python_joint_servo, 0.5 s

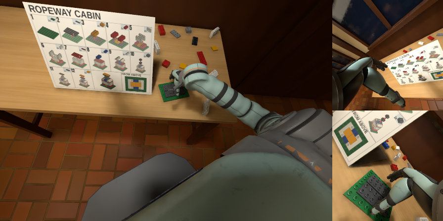R joints 9 44 -13 126 44 -96 77, 437 -303 741, 0 0 -100, 97 -23 0, 80, tips 13 -7 104, 18 85 105, 4 86 105. L joints 149 49 -94 100 130 -94 109, 468 3 1179, 0 0 -100, -100 0 0, 81, tips 13 10 103, 18 -89 104, 3 -90 105. Torso joints 184. Base. Head -30 55. Camera 155 -37 1279, 32 -29 -90, -49 -87 10
right.servo_j([0.153, 0.767, -0.223, 2.192, 0.775, -1.667, 1.345])
right.gripper.move(0.080)
right.move_thumb(0.013, -0.007, 0.104)
right.move_index(0.018, 0.085, 0.105)
right.move_middle(0.004, 0.086, 0.105)
left.servo_j([2.600, 0.856, -1.645, 1.746, 2.271, -1.645, 1.900])
left.gripper.move(0.081)
left.move_thumb(0.013, 0.010, 0.103)
left.move_index(0.018, -0.089, 0.104)
left.move_middle(0.003, -0.090, 0.105)
torso.move(0.184)
base.move(0.000, 0.000, 0.000)
head.move(-0.524, 0.960)

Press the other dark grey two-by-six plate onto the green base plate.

right.servo_j([0.165, 0.767, -0.222, 2.178, 0.779, -1.664, 1.339])
right.gripper.move(0.069)
right.move_thumb(0.013, -0.001, 0.105)
right.move_index(0.018, 0.080, 0.106)
right.move_middle(0.004, 0.081, 0.105)
head.move(-0.522, 0.959)
